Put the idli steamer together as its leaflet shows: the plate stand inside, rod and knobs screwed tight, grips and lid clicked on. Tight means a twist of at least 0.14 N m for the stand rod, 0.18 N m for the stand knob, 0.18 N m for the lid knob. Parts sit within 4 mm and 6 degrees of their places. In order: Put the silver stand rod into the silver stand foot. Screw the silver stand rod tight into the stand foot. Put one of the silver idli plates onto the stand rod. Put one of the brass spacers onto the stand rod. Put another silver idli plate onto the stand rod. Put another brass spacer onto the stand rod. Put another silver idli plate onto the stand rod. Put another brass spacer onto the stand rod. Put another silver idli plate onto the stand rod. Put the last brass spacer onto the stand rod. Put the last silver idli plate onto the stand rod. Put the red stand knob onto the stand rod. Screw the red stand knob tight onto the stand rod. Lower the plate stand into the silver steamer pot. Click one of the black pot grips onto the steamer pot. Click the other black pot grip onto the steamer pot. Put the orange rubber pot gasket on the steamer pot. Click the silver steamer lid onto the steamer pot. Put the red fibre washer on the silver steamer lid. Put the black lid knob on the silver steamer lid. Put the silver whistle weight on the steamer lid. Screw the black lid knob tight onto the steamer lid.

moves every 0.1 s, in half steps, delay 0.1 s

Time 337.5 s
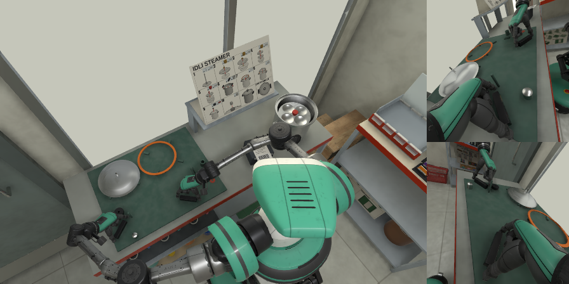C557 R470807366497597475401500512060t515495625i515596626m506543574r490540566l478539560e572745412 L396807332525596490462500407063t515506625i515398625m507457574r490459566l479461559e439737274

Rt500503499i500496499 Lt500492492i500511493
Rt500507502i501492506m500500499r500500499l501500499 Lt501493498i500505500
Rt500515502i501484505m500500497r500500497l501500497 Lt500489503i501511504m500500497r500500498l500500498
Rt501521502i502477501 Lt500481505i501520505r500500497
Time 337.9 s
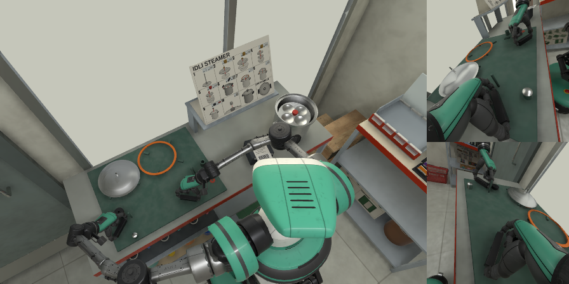C557 R470807366497597475401500512053t515499624i515591624m506544574r490540566l479539560e572745412 L396807332525596490462500407050t516497620i515406621m507457574r490459566l479461559e439737273

R500496500m500500497r500500497l501500497 L502496501t500479502i501524502m500500497l501500497
R500492500t501522500i502477498m500500497r500500497l500500498 L502492501t501476499i501524500m500500497r500500497
R501486498m500500497l500500498 L500486500m500500497r500500497l501499498
R503478499i501478498m500500497r500500497l500500498 L501476498t502476498m500500497l500500498
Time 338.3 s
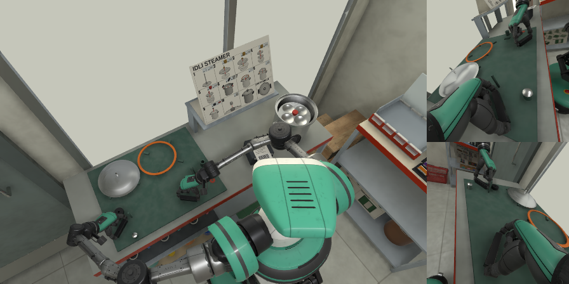C557 R470806366497597475401500512051t515500625i515589625m506544569r490540561l479539556e572744413 L397806332525596490462500407049t515496625i515407626m507456570r490459562l479461556e439737273

R508460502500502500500 L501456498m500500497r500500497l500500498
R521442507500504500500m500500497r500501497l500501498 L502432501
R554438516500508500500 L513410510500496500500m500500497r500499497l500499498
R587444522500512500500m500500497l500501498e579466534 L530402520500488500500
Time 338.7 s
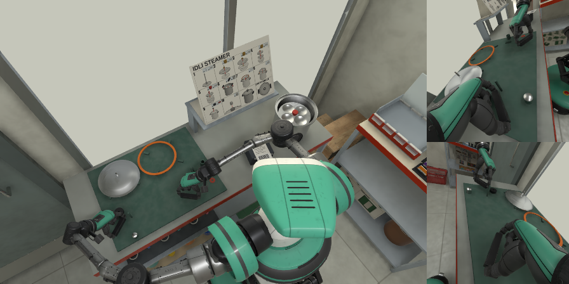C557 R472798366496597475401500513051t515500625i515588625m506544566r490540559l479540554e575741414 L397798332525596490462500407049t515496624i515407626m507456567r490460560l479460554e440735271

R602448527500514500500m500501498r499501499e595466532 L561422541500478500500m500500497r500499498l500499498
R605448526500514500500e600468526 L583450558500470500500
R603448529499514497500e604470517 L595466566500464500500
R601446535499514497500m500501499r500501499l500501499e609470508 L596468568501462498500m500499499r500499499l500499499
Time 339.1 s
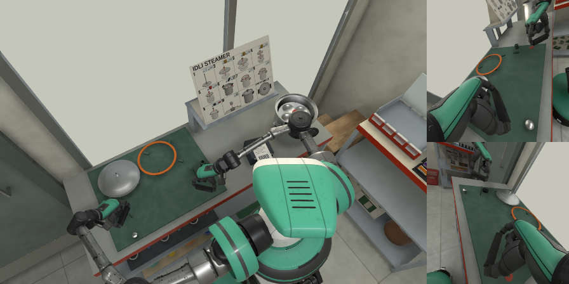C557 R491787372493597476403498523052t515500625i515588625m506544563r490541557l478541552e594735421 L408782340525597494476500403049t515496624i515407626m507456563r490459557l478459552e444731260

R595446543499514497500e615470500 L596466568503464499500
R590448552499514497500e611476489 L598468569500464500500
R582446566501514498500e610478480 L598466569500462500500
R573448577500514500500e605480471 L598468569501462498500
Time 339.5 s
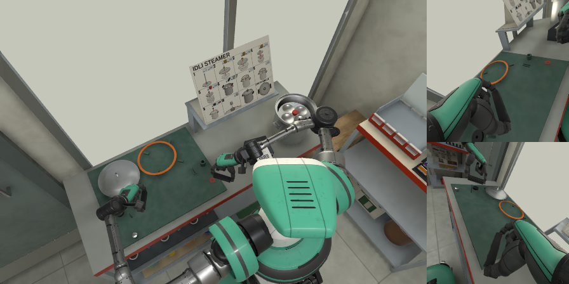C557 R514774383491597477406499535052t515500625i515588625m506545563r490542556l478542551e624728419 L431774357525597501507499400049t515496624i515407626m507455563r490458556l478458551e448730253

R561448587498512499500e589488468 L596466570503464499500
R552450594499512497500e571492471 L596468570503464499500
R541456602499512497500e548494476 L596470568501462498500
R532458607500512500500 L596466568501462498500
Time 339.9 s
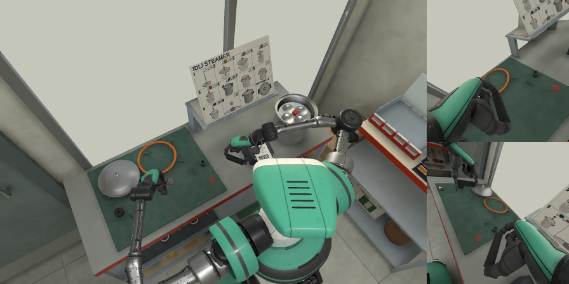C557 R526764402489597478410500544052t515499625i515588625m506545563r490542556l478542551e640726413 L452767371524597508533500405049t515496624i515407626m507455563r490458556l478458551e443730261

R530458608500512500500 L596466570500462500500e461492605
R531460606501512498500 L596468570500462500500
R528458607501512498500 L596466570500462500500
R526458606500512500500 L598468569501464498500
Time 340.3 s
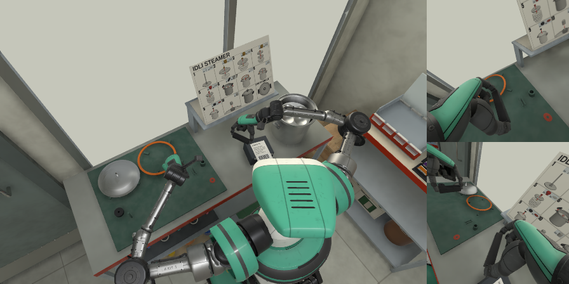C557 R531756422488597479414500551052t515500625i515588625m506545563r490542556l478542551e643726411 L470761384521597513554500416049t515496624i515407626m507455563r490458556l478458551e438729280

R527462600500510500500e495488502 L594470565503466499500
R525466590502510501500 L585472559500468500500
R518472567502508501500 L566476543500474500500
R511482543 L544486529500484500500
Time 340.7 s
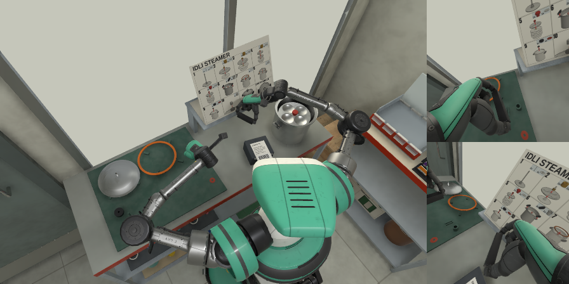C557 R537748445486597480418500558052t515500625i515588625m506545563r490542556l478542551e641724412 L491754400517597519575500434049t515496624i515407626m507455563r490458556l478458551e441722317

R504490520501502498500 L520492514
R500496504 L507498503500498500500
hold
hold
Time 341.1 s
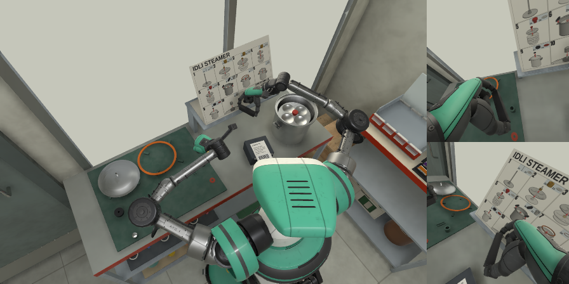C557 R538746449486597480419501559052t515500625i515588625m506545563r490542556l478542551e640723412 L495753402515597520579500438049t515496624i515407626m507455563r490458556l478458551e443721322

hold
hold
L498500499
hold
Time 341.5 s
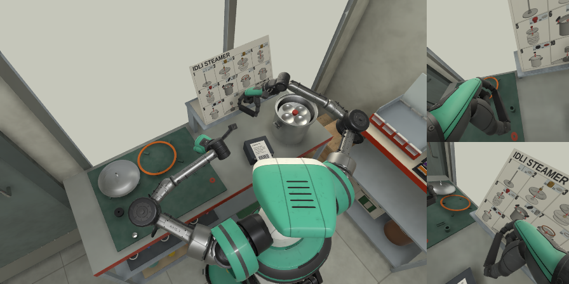C557 R538746449486597480419501559052t515500625i515588625m506545563r490542556l478542551e640723412 L495753402515597520579500438049t515496624i515407626m507455563r490458556l478458551e443721322

hold
hold
hold
B501494495
B502482486
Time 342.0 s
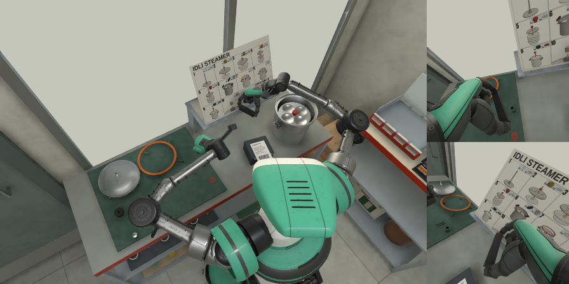C557 R538746449486597480419501559052t515500625i515588625m506545563r490542556l478542551e641723413 L495753402516597520579500438049t515496624i515407626m507455563r490458556l478458551e444721323

B504469475
B505458466
Lt500477498r500499499 B506449459
B506443455
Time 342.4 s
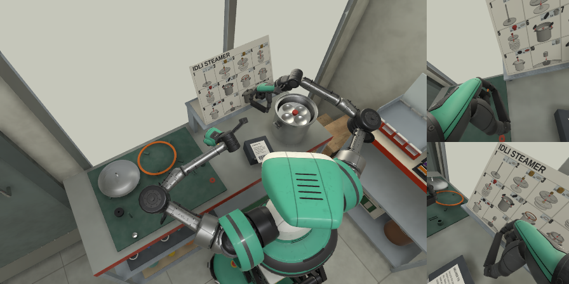C557 R561746460485597481424501565052t515500625i515588625m506545563r490542556l478542551e664723415 L514753416517597519573500432049t515496624i515407626m507455563r490458556l478458551e459721344

B506440452
L500498496 B506440452
B506444454
B506449459
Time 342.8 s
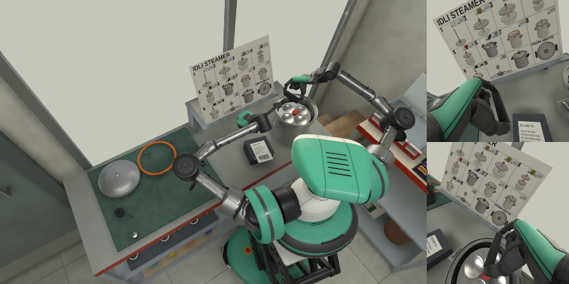C557 R598746472482597483433501574052t515499625i515588625m506545563r490542556l478542551e691723415 L546753435519597516564500423049t514496624i515407626m507455563r490457556l478458551e479721366

B505458466
B504469475
B503481485
hold
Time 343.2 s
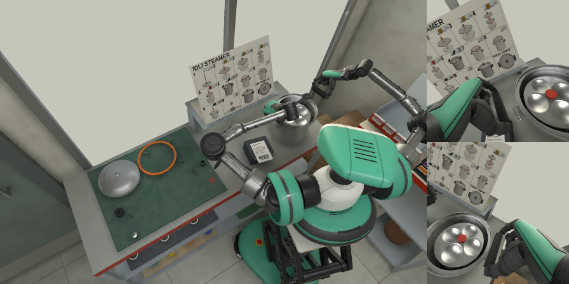C557 R632746479480597485441501581052t515500625i515588625m506545563r490542556l478542551e718723412 L576753447520597514556500417049t514496624i515407626m507455563r490457556l478458551e502721387

L490500498501500498500
hold
hold
L506498501
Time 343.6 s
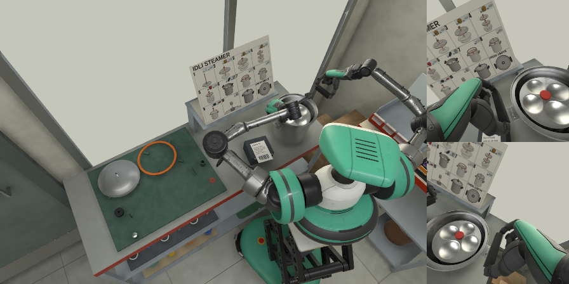C557 R632746478481597485442501581052t515500625i515588625m506545563r490542556l478542551e718723412 L576753448521597514555500417049t514496624i515407626m507455563r490457556l478458551e502721387

hold
Lt502476498
hold
hold
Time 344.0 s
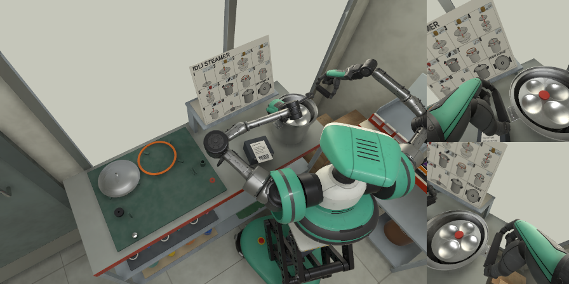C557 R633746479481597485442501581052t515500625i515588625m506545563r490542556l478542551e718723412 L577753448521597514555500417049t514496624i515407626m507455563r490457556l478458551e502721387

hold
R496526509499500502500 L504518500
R490556517498500504500 L505538502
R483584527496502505500 L507556503500498500500
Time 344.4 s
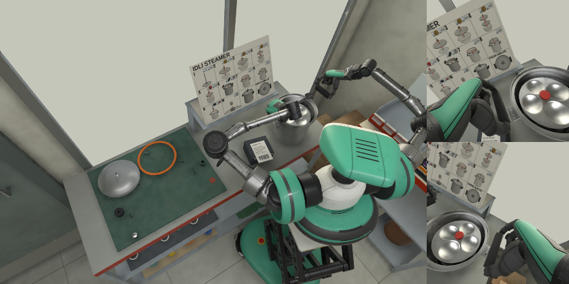C557 R632750480480597485442501581052t515500625i515588625m506545563r490542556l478542551e717725413 L577756448521597514555500417049t515496624i515407626m507455563r490457556l478458551e502723387

R480594530495502506500 L509562504
R486580522 L507552503
R493556510501500503500 L505536502
R499526502 L503516499
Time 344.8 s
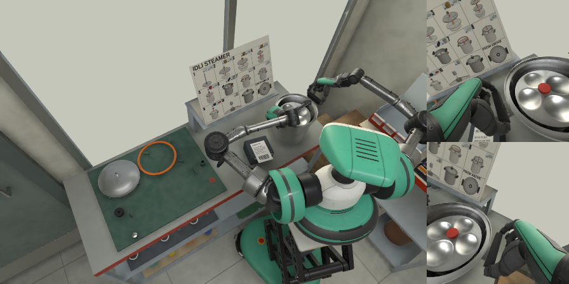C557 R628767485477596482442501581052t515500625i515588625m506545563r490542556l478542551e715731415 L578767449521597514556500417049t515496624i515407626m507455563r490457556l478458551e503728389

hold
R501498498
L500500500
hold
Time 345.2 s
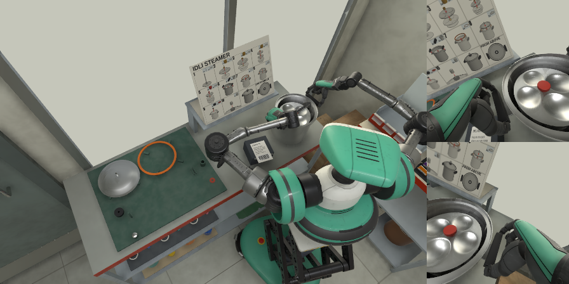C557 R628769485476596483442500581052t515500625i515588625m506545563r490542556l478542551e716731415 L579769448521597514556500417049t515496624i515407626m507455563r490457556l478458551e503729389

hold
hold
R499502497499500502500 L503500499
R497504497 L505504502501500503500
R497504497499500502500 L506506505
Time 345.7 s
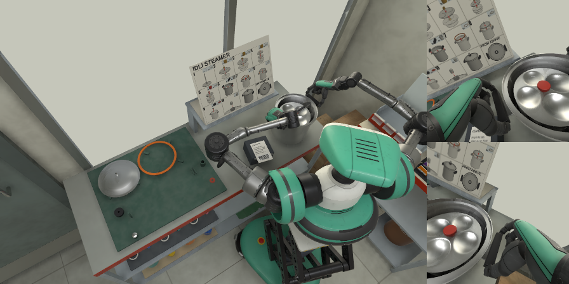C557 R628770484475595482442500581052t515500625i515588625m506545563r490542556l478542551e716731414 L579769449521597514556500417049t515496624i515407626m507455563r490457556l478458551e504729390

R497504497499500502500 L509506504499500502500e509494509
R498506499 L505506502
R498508499 L502508501
R498512499 L498510499
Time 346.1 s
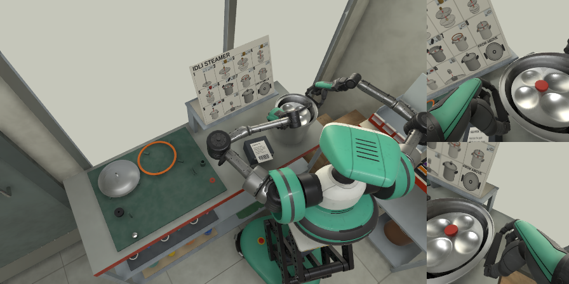C557 R628771484475595482442500581052t515500625i515588625m506545563r490542556l478542551e716732414 L580770450519597514556501417049t515496624i515407626m507455563r490457556l478458551e505728391

R501510498 L500510500
R500506500 L500506500
R500502500
hold
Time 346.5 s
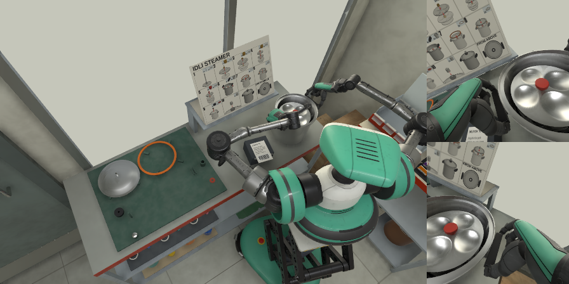C557 R627773484475595482442500581052t515499625i515588625m506545563r490542556l478542551e716732414 L580773449519597514556501417049t514496624i515407626m507455563r490457556l478458551e505729391

hold
R500504500 L500504500
R500508500 L500508500
R500510500 L500512500t503476499
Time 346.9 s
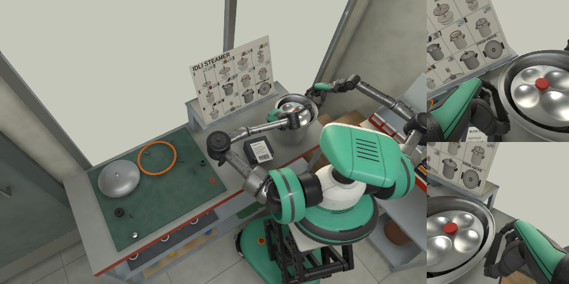C557 R627774484475595482442500581052t515499625i515588625m506545563r490542556l478542551e716732414 L580773449519597514556501417049t514496624i515407626m507455563r490457556l478458551e505729391

R500512500 L500512500
R500512500 L500512500
hold
R500504500 L502506501
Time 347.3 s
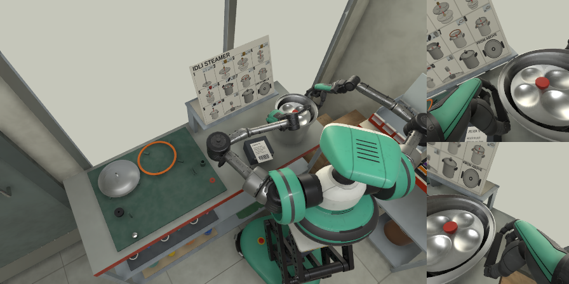C557 R628774484474595482442499581053t515499625i515588625m506545563r490542556l478542551e716733414 L580774449519597515556501417049t515496624i515407626m507455563r490457556l478458551e505730390

R498500499 L502500501
R498496499 L502496501
R498492499e499490502 L502494501
L502494501
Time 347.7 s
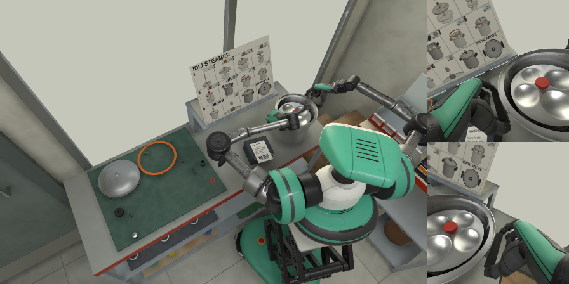C557 R628774484474595482442500581053t515499625i515588625m506545563r490542556l478542551e716733414 L580773449519597514556501417049t515496624i515407626m507455563r490457556l478458551e505730391

L500494500
hold
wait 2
Rt501511501i501490500 Lt502488500i501511501
Rt501500500i501500500 L500496500500498500500t500499500i500500501
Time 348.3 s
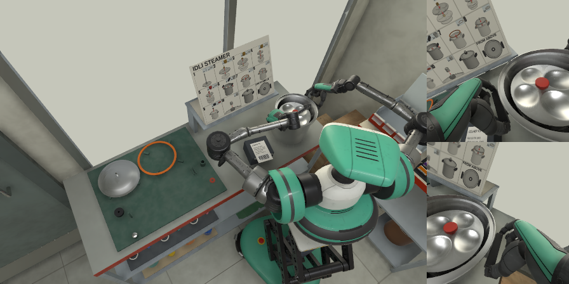C557 R627774484474595482442500581053t514499625i514588625m506545563r490542556l478542551e716732414 L580773449519597514556501417050t514496624i514407626m507455563r490457556l478458551e505730391

Rt500499500i500501501 Lt500501500i500499500
R502490501t500498500i500501501 L499492497500500500500t500501500i500499500
R507470503t500498500i500501500 L494468493t500501500i500498500e494480493
R511446505t500498500i500502500 L483444490500502500500t500502500i500498500
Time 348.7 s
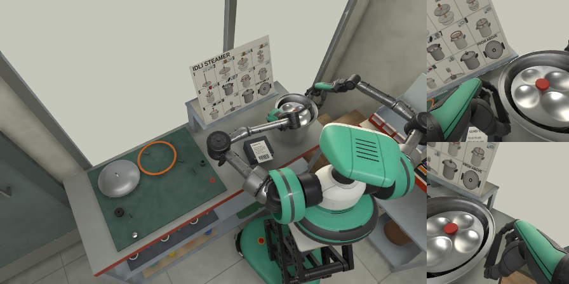C557 R628771484474595482442500581057t514496624i514591625m506545563r490542556l478542551e716731414 L580770449519597514557501418054t514499624i514404626m507455563r490457556l478458551e505728390

R495430496501502498500t501493499i500511499m500499504r500500503l500499503 L457436489500510500500t501510500i501492499m500501504r500502504l500501503
R468428479501504498500t501495500m500498507r500499504 L430450490500520500500t501509500i501494499m500502507r500501504
R434444457502504496500t501498500i501507500m500498507r500497504l501498506 L406478494501528498500m500501509r500502507l501502506
R412466442502504495500m500500506r500499505l500499503 L398504497501532498500l500501503
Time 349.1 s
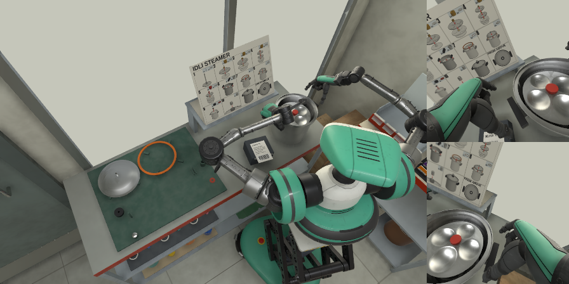C557 R622757480475595483444500583067t515490624i515602625m506543569r490541560l478540555e714727416 L567760448521597512545501411065t515508624i515399625m507457569r490459560l478460555e494726376

R402478435504506495500m500500505r500500504l500500503e467472524 L417512499501526498500m500499504r500500503l500500503
R404478436503506497500r500501503l500500502 L445508499501518498500r500500502l500500502
R411478440503506497500r500500502 L476504500m500500502r500500502
R421480446502506496500r500500502 L493502501
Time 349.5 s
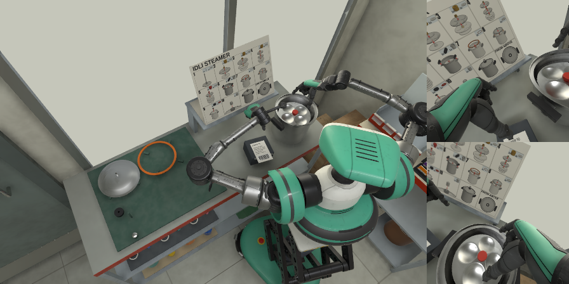C557 R604753469477597487447499585066t515492624i515602625m506543574r490541564l478540558e708722420 L554762447524597509533501405065t515508624i515399625m507456573r490459564l478460558e487729363

R439484459l501500501 L500500500500500500500r500500502l501500501
R460490473501502498500r500500501
R480496486
Rl500499501 Ll500501501
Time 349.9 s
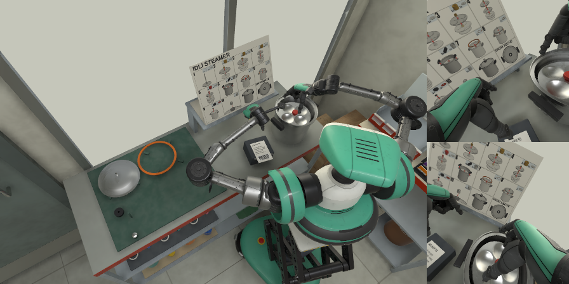C557 R592750461479597489449499586066t515492624i515602625m506543574r490541566l479540559e698718426 L554762447524597509532501405065t515508624i515399625m507457574r490459566l479460559e487729362

L502498501
hold
hold
hold
B500502501
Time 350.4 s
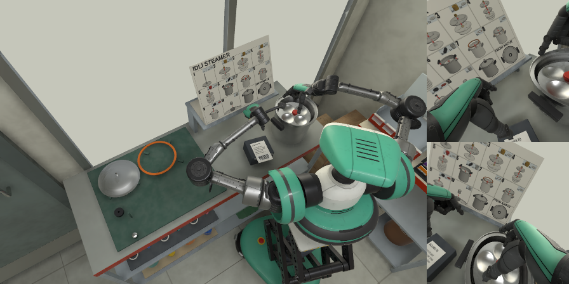C557 R592750461479597489449499586066t515492624i515602625m506543574r490540566l478539560e698718426 L554762448524597509532501405065t515508624i515399625m507457574r490459566l479461560e487729362

B500509506
B500519512
B500529518
B499538524
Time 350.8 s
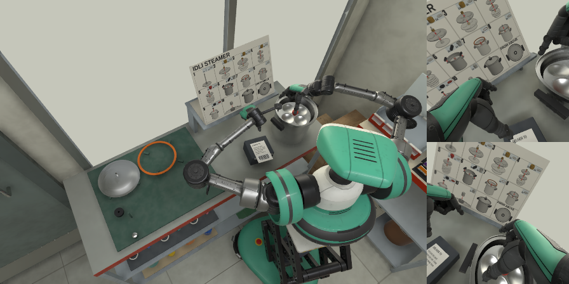C557 R585750460478597488447499585066t515492624i515602625m506543574r490540566l478539560e693718426 L547762445523597510535501406065t515508624i515399625m507457574r490459566l479461560e483729359

B499546529
B499552533
B498556536
B498558537
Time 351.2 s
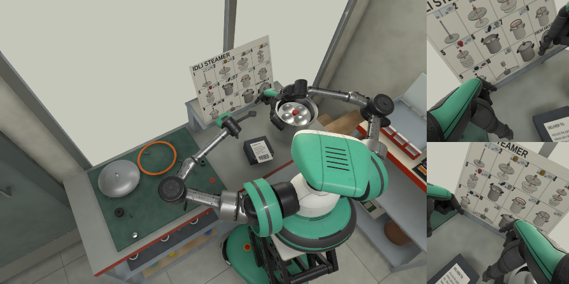C557 R554750451480597486440499580066t515492624i515602625m506543574r490540566l478539560e667718428 L517762434523597512543501410065t515508624i515399625m507457574r490459566l479461560e463729344

B498559537
B498558537
B498555535
B499550532
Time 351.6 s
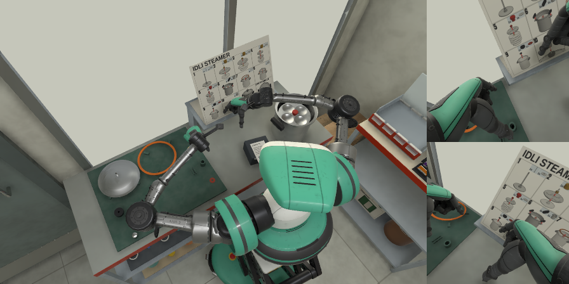C557 R513750435482597484431499572066t515492624i515602625m506543574r490540566l478539560e625718426 L479762413522597515554501416065t515508624i515399625m507457574r490459566l479461560e435729315

B499544528
B500536523
B500527517
B500516511
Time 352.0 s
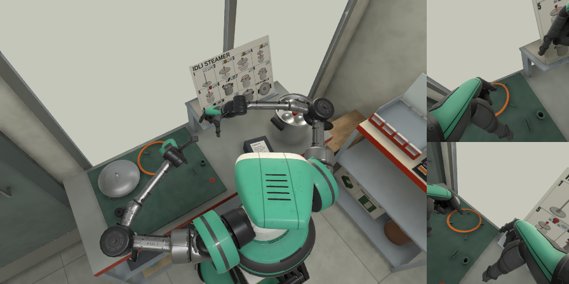C557 R491750424483597483426499567066t515492624i515602625m506543574r490540566l478539560e604718423 L458762400521596516559501419065t515508624i515399625m507457574r490459566l479461560e421729298

hold
hold
hold
hold
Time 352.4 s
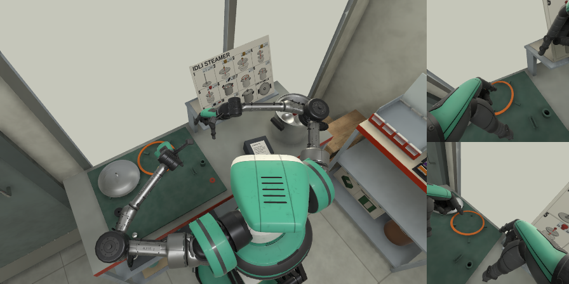C557 R490750424483597483425499566066t515492624i515602625m506543574r490540566l478539560e602718423 L458762399520597516560501420065t515508624i515399625m507457574r490459566l479461560e420729297

hold
hold
hold
hold
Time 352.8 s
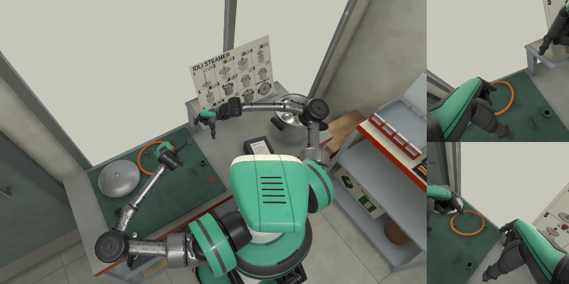C557 R490750423483597483425499566066t515492624i515602625m506543574r490540566l478539560e602718423 L457762399520597516560501420065t515508624i515399625m507457574r490459566l479461560e420729297

R483518503t500504500i500496500 L485520495t500496500i500502500
R460538506t500502501i500497501l500500499 L466544489t500497501i499500500m500500499r500500499l500500499
R434560509t500502500i500498500l501500500 L441566489i500499500
R419572514t500501500 L425578496i500498499m499500500l501500500
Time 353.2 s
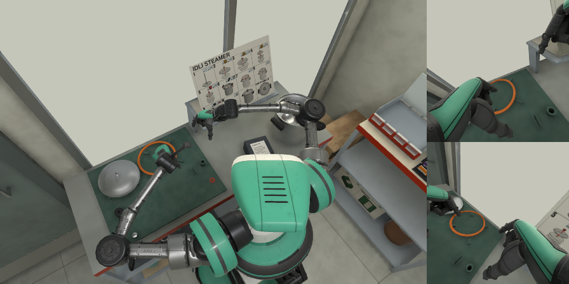C557 R485755424483597482425499566062t515494625i515600626m506543574r490540566l478539559e598720423 L453768397520597516560501420061t515506625i515402626m507457574r490459566l479461559e420731294

R412582515 L414582511t500498500i500498500
R411582517e418528498 L409578526m500500499r500500499l500500499
R411584517e414530491 L408570542i500499500
R411584517e413536484 L410562553t500501500i500502501m500500501r500500501l500500501
